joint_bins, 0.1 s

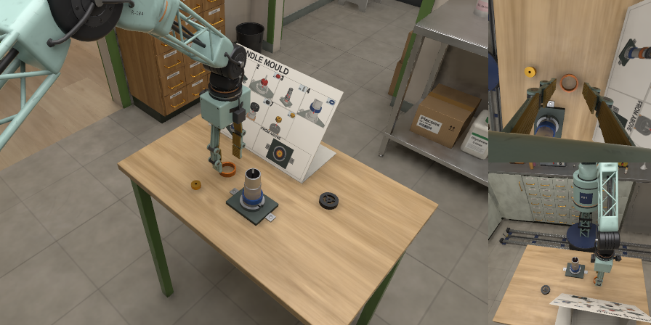R joints -10 59 73 0 48 -80, 972 172 58, 0 0 -100, 100 0 0, 74. Torso joints 221. Camera 354 -473 897, 53 49 -69, 68 -73 0

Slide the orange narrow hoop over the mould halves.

128 128 130 129 125 127 111 128
